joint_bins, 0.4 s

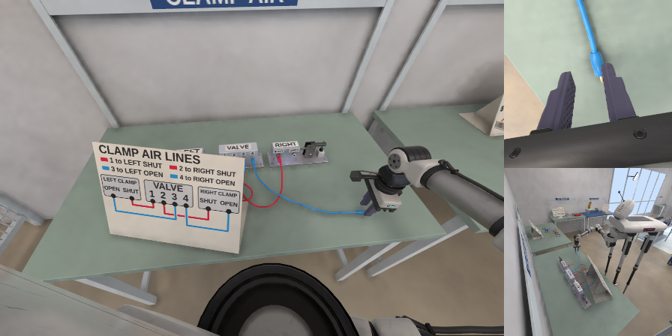R joints 82 102 -104 107 98 -73 100, 655 -246 58, 0 0 -100, 98 20 0, 28. Torso joints 684. Base. Head 16 49. Camera 245 21 622, 63 18 -76, 27 -96 0

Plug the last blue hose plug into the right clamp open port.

120 118 114 118 116 137 120 66 127 128 128 128 128 128
